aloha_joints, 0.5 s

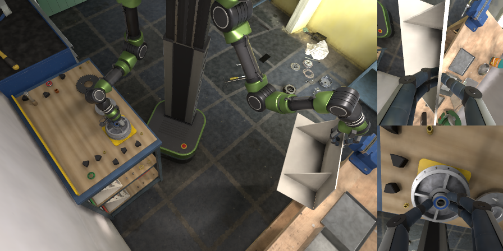R joints 7 -6 102 40 -94 96, 432 -195 949, -2 -1 -100, -17 -99 1, 27, tips 0 -22 145, 12 21 146, -12 22 147. L joints 60 41 103 -20 -94 -165, 341 781 1344, 2 23 -97, 7 97 23, 0, tips 0 6 145, 12 -8 146, -12 -8 146. Torso joints 810. Base. Camera 904 296 2176, -44 -9 -89, -33 94 7
[1.054, 0.711, 1.804, -0.350, -1.632, -2.886, 0.00, 0.000, 0.006, 0.145, 0.012, -0.008, 0.146, -0.012, -0.008, 0.146, 0.129, -0.099, 1.776, 0.690, -1.638, 1.676, 0.21, 0.000, -0.022, 0.145, 0.012, 0.021, 0.146, -0.012, 0.022, 0.147, 0.810, 0.000, 0.000, 0.000]

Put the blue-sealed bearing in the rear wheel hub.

[1.053, 0.713, 1.805, -0.351, -1.634, -2.886, 0.00, 0.000, -0.015, 0.133, 0.012, 0.013, 0.134, -0.012, 0.015, 0.133, 0.131, -0.098, 1.763, 0.693, -1.630, 1.667, 0.09, 0.000, -0.013, 0.143, 0.012, 0.014, 0.144, -0.012, 0.015, 0.145, 0.810, 0.000, 0.000, 0.000]
